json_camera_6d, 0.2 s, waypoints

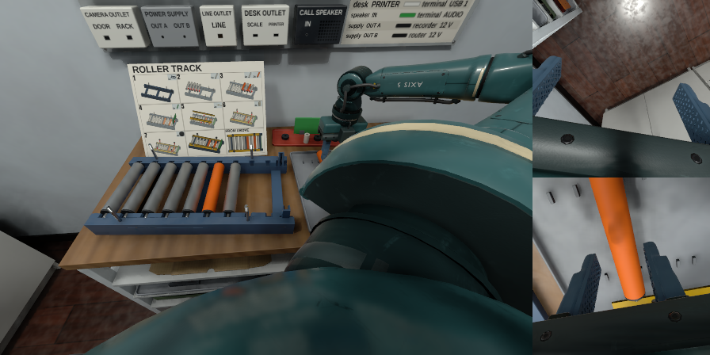R 199 -64 592, 0 71 71, 100 -5 6, 43. L -528 194 86, 0 70 71, -65 54 -53, 110. Base. Head -50 45. Camera 454, 0 -70 -71
{"right": {"position": [0.199, -0.064, 0.592], "rotation": [-0.077, -0.706, 0.704, 0.997, -0.054, 0.055], "gripper": 0.043}, "left": {"position": [-0.528, 0.194, 0.086], "rotation": [0.759, 0.464, -0.457, -0.651, 0.541, -0.533], "gripper": 0.110}, "base": [0.000, 0.000, 0.000], "head": [-0.864, 0.791]}

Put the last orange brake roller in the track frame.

{"right": {"position": [0.199, -0.044, 0.612], "rotation": [-0.073, -0.709, 0.701, 0.997, -0.051, 0.052], "gripper": 0.043}, "left": {"position": [-0.528, 0.194, 0.086], "rotation": [0.759, 0.464, -0.456, -0.651, 0.541, -0.533], "gripper": 0.110}, "base": [0.000, 0.000, 0.000], "head": [-0.863, 0.791]}
